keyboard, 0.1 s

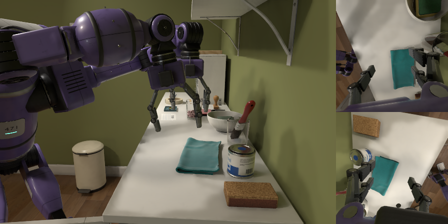R 25 202 651, 20 98 -1, -98 20 7, 100. L 74 204 860, 0 100 0, 100 0 -8, 100. Camera 348, 0 25 97, 100 1 0

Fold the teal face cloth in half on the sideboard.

L> d2 f2 w1 q2 x8
